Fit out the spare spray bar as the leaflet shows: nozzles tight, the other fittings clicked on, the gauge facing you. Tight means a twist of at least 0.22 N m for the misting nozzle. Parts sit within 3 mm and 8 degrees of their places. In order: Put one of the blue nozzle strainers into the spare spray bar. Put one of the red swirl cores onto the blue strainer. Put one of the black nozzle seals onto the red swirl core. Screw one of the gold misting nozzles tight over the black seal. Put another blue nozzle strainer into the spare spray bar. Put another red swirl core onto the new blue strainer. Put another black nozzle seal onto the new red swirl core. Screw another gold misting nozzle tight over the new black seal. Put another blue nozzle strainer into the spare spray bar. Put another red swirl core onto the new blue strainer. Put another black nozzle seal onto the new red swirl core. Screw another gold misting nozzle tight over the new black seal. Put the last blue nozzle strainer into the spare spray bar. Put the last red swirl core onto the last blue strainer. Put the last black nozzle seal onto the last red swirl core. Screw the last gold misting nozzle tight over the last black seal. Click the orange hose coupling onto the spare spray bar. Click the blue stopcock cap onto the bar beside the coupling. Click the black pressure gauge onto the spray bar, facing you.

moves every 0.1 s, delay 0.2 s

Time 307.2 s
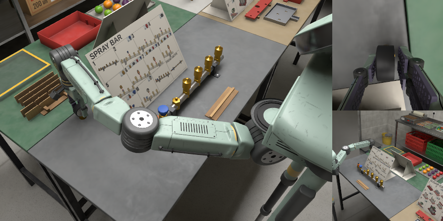C548 R413699429500600500431500573034e476647364

hold
hold
hold
hold
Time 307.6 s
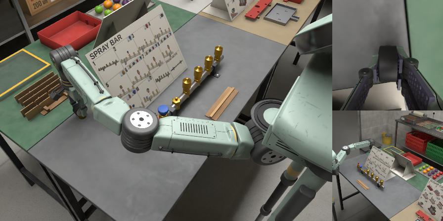C548 R413699429500600500431500573022e476647364

hold
hold
hold
R502490498
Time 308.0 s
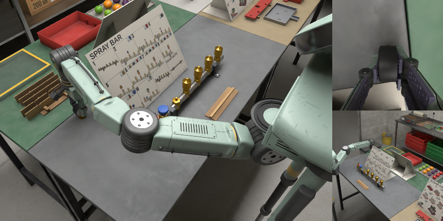C548 R413699429500600500431500573022e476647364

R505480495
R513471485500499500500
R523469474e508480465
R530469467500498500500
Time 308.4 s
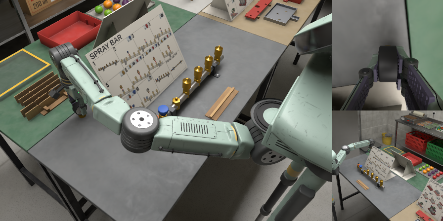C548 R415693427500600500431500573022e477644360

R535472466500497499500
R536475467500497498500e516485458
R536477470500498498500e518486461
R538479477500498499500e518487467
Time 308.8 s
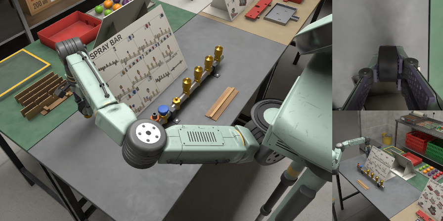C548 R428681414499600500429499570022e483636340

R540480484500497499500e517487473
R542481492499497499500e515487480
R544483499499497499500e513487486
R548488509500497498500e510488492
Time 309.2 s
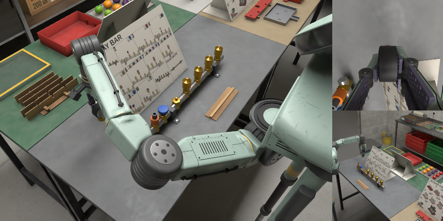C548 R444672405499600500426499567022e490630328

R551493516500497498500e508488497
R551496523500497499500e504488505
R550498528500497499500e500488511
R549499532500497499500e492496518
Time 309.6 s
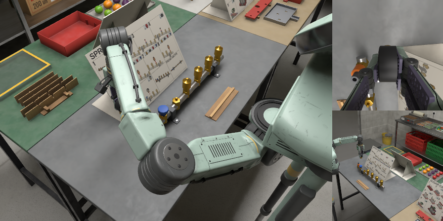C548 R464668409499600500423500564022e494625326

R548501533500497499500e486503524
R549501533501497499500e488500526
R548500532501498499500e486503530
R543501528500498499500e487503530
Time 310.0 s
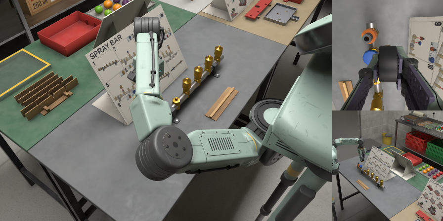C548 R485668422499600499420500561022e490624335

R536506523e492498526
R523511515e495499516
R511513507501499500500e493510508
R504510503e493512503
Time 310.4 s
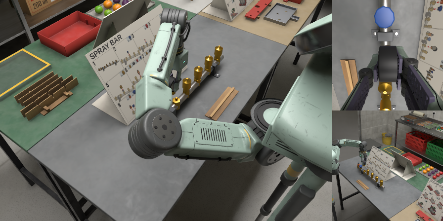C548 R502669433500600499419500559022e486623346

hold
R500500500
hold
hold
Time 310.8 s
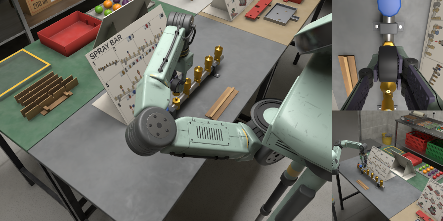C548 R504673434500600500419500558022e484626347

R500502501
R500504501
R500505502
R501505502
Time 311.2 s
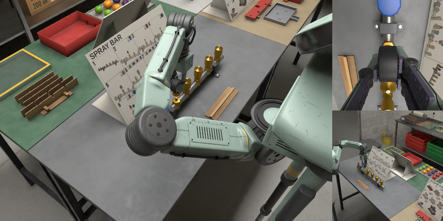C548 R504674435500600500419500558022e484627347

R501505502
R501505501
R500505501
R500506501
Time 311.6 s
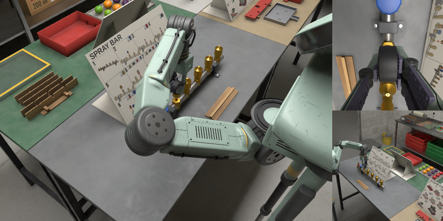C548 R504676435500600500419500558022e484628348

R500506500
R500505500
R500505500
R500505500
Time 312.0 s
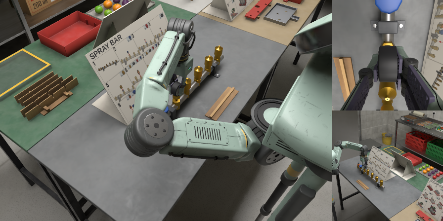C548 R504678435500600500419500558022e483629348

R500506500
R500506500
R500505500
R500505499
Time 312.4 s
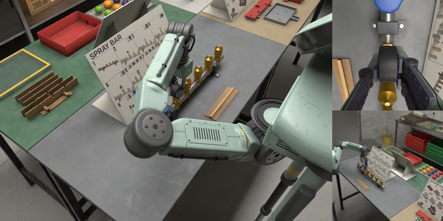C548 R504681436500600500419500558022e483630348

R500505499
R500506499
R500507500
R500508499
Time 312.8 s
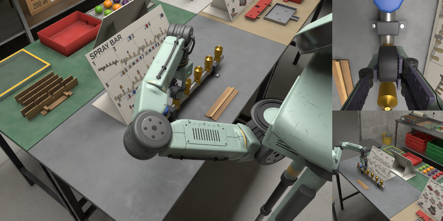C548 R504683436500600500419500558022e482631348

R500511499
R500513499
R499500501
hold
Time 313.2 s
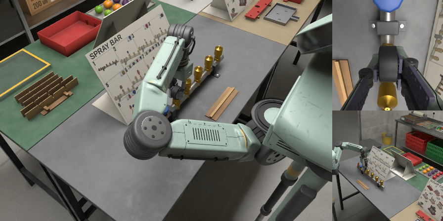C548 R504683436499600501419499558022e482631348

hold
hold
hold
hold
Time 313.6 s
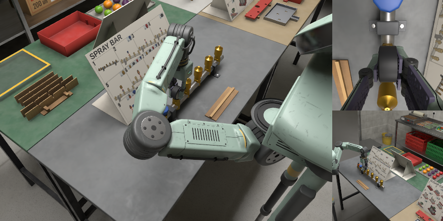C548 R504683436500600500419500558022e482632349

R500498500
R500497501
R500500500
R500499500
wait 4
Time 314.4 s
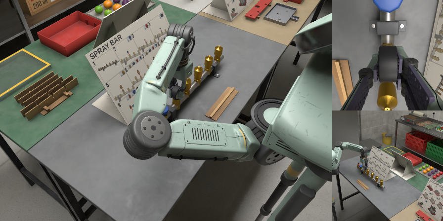C548 R504683436500600500419500558022e482632349

R500499501500500500515
R500498501500500500514
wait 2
R500499499
R500491500
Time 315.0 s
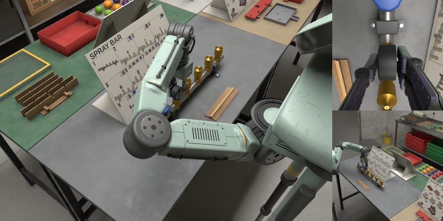C548 R504682436500600500419500558036e482631349

R500482500
R500475500
R501473499500500500540e505488500
R501469498500500500540e507485500
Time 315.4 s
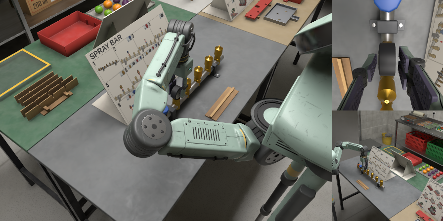C548 R504677436500600500419500558036e483629349

R503465497500500500540e507484500
R510466492500500500538e508485498
R519471487e509486494
R529477480e509488489
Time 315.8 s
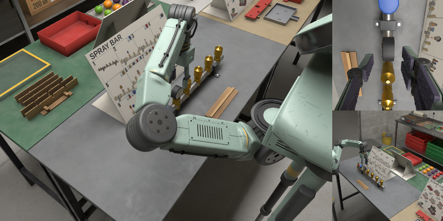C548 R505663435500600501419499558054e486623349

R534482476e509489486
R531489477e508493487
R524496482e506497490
R513499490e503499495
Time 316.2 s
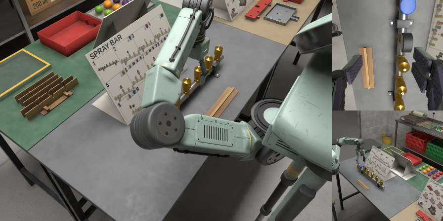C548 R517654426499600501419499558080e490618343

hold
hold
R500501500
hold
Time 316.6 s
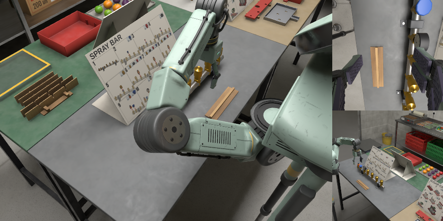C548 R522653422499600500419499558080e491618342

hold
hold
hold
hold
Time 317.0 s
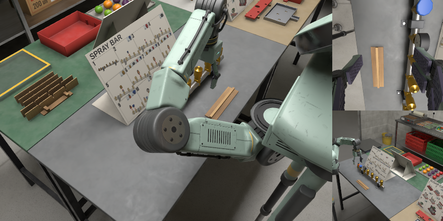C548 R522653422500600500419500558080e490618342

hold
hold
hold
hold
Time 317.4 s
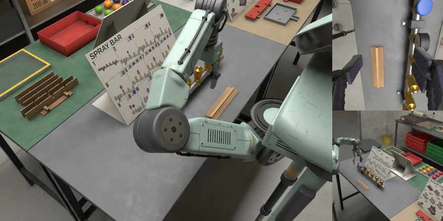C548 R522653422500600500419500558080e490618342

done
